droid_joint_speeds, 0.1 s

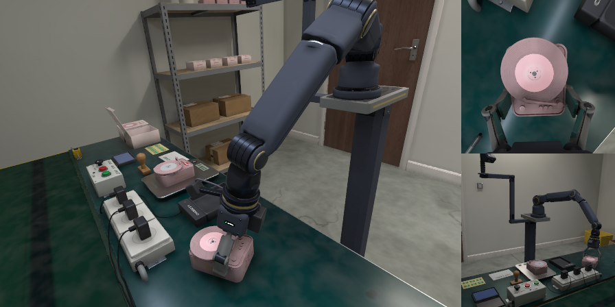R joints -25 75 -24 63 16 43 67, 664 74 29, 10 -20 -98, -87 -49 1, 85. Camera 861 389 407, -52 -75 -41, -80 60 -8

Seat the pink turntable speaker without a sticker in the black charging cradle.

[-0.01, -0.08, -0.01, 0.06, -0.01, 0.01, -0.01, 0.23]
